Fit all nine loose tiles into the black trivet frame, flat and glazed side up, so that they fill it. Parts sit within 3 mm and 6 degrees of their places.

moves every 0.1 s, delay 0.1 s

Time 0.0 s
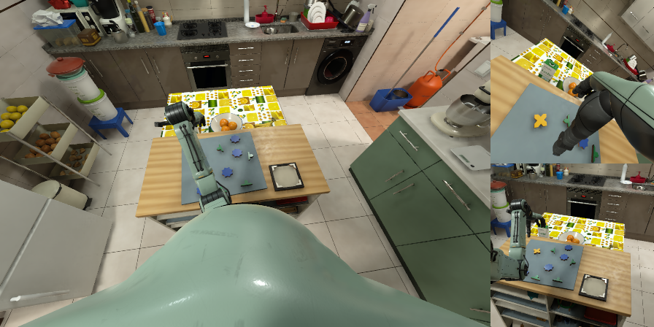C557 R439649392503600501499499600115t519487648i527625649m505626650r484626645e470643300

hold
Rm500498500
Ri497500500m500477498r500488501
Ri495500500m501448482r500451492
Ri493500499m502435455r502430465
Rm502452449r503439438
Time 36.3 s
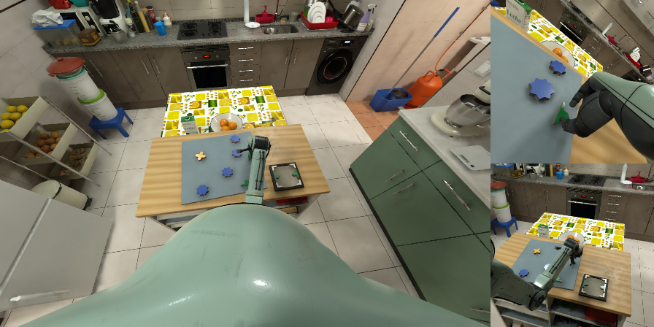C557 R511696398503600503492498600018t519530649i520582650m508552590r487549579e502655284

R500508499
R500506500
R500504500
R500503500
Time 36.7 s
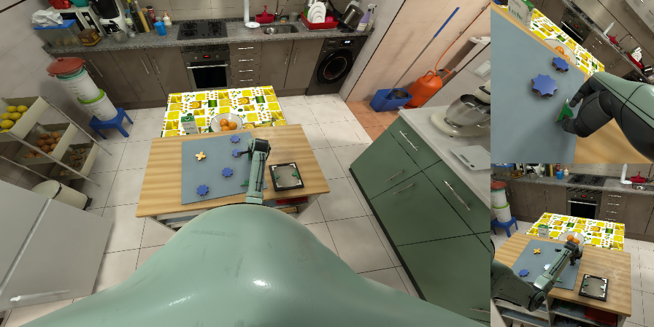C557 R511700397503600503492498600018t519530649i520582650m508552590r487549579e502656283

hold
hold
hold
Rt500504500i500495500
Rt500508500i500492500
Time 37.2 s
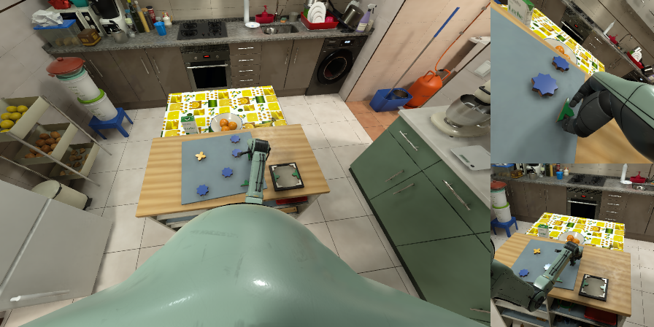C557 R511701397503600503492498600018t519530649i520582650m508552590r487549579e502656283

Rt500511500i501489500
Rt500510500i501494500
Rt500504500i501494500
Rt501502499i501495499
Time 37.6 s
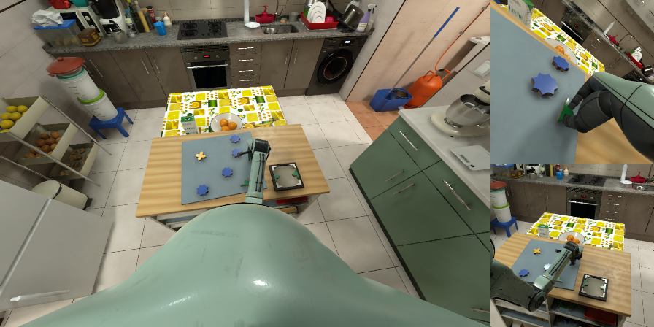C557 R511701397503600503492498600005t519539649i521574651m508552590r487549579e502656283

Rt501506498i501490497m500500497r500500498
Rt502512496i502486495m500500496r500500496
R500498500
R500494500t501515496i502487496m500500496r500500497
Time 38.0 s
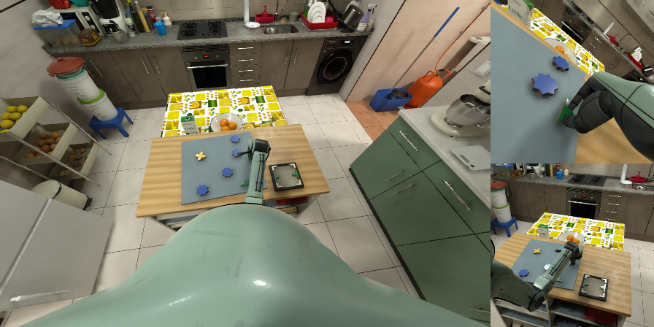C557 R511701397503600503492498600005t519538649i521572650m508553587r487549576e502656283

R502487500501502500500m500500496r500500497
R504481499500504500500t501514496m500500496r500500497
R510481496500509500500m500500496r500501497
R516483493500514500500t502513496i502486496m500500496r500501497
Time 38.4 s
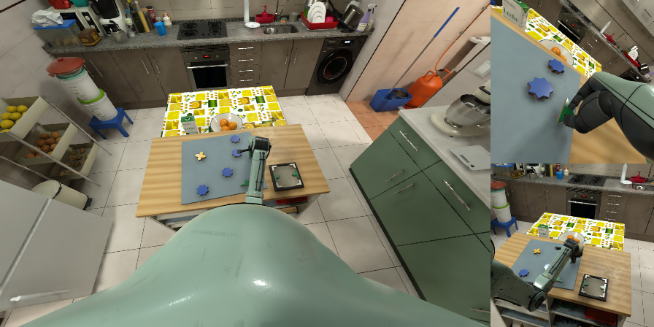C557 R513694397503600503496497600004t519539649i521572650m508553582r487549573e502656283

R520487491500517500500
R521491491500518500500m500500497r500501497
R520494490499518500500
R519496490499518500500m500501497r500501498
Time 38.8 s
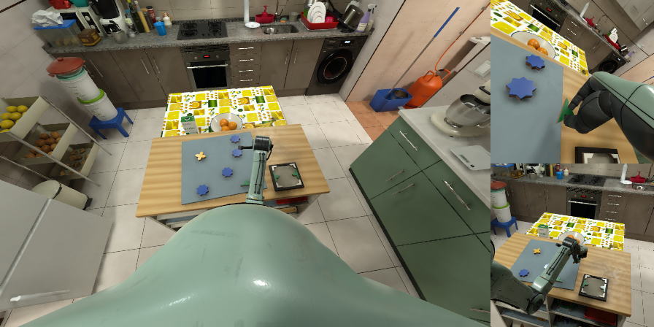C557 R521689392503600502523497597004t519539649i521572651m508553578r487550569e502657281

R519498490500518500500
R520499490500518499500
R520499491499518499500
R519500491499518500500
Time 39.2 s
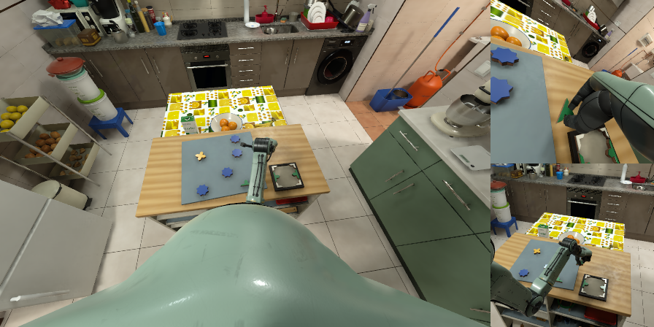C557 R529688386503600501549497587005t519539649i521572651m508554576r487551568e502658278

R519500491500518500500
R519500491500518499500
R519500491499518499500
R519501491499518499500
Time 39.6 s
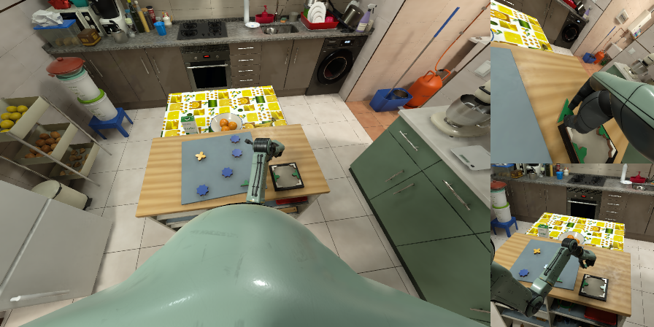C557 R537688382503600501571497570005t519539649i521572651m508554576r487551568e502658278

R519502491500518499500
R519503490500518500500
R519503490499518500500
R519504491499517500500
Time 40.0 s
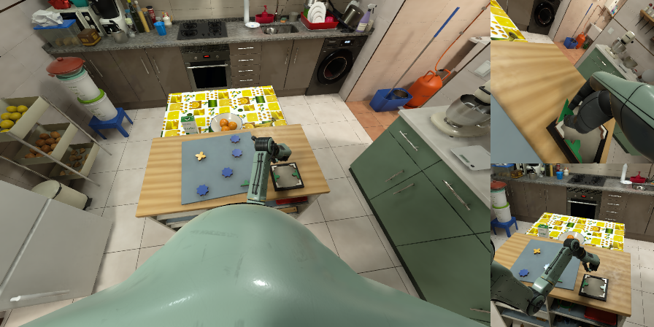C557 R545689377503600500588498547005t519539649i521572651m508554576r487551568e503657280

R519505492500517499500
R518505492500516499500
R515507493499514500500
R512509495499511500500
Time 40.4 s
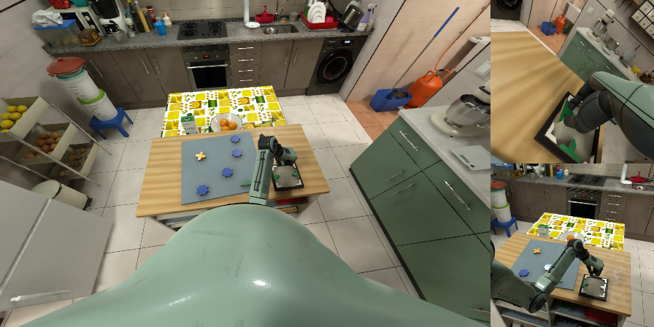C557 R552692373503600499597497524005t519539649i521572651m508554576r487551568e505656282

R507510497500507500500
R503509498500504500500
R501505499
R500501500500500499500
